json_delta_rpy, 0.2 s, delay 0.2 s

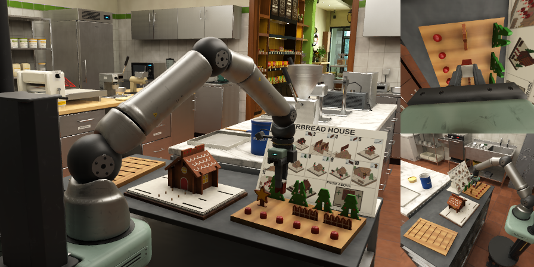R 617 -239 115, 0 0 -100, 99 -13 1, 25. Base. Camera -563 -614 525, 85 49 -20, 50 -87 1

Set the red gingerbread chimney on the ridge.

{"arm": {"position": {"x": -0.1, "y": 0.1, "z": 1.1}, "grip": 0.18}}
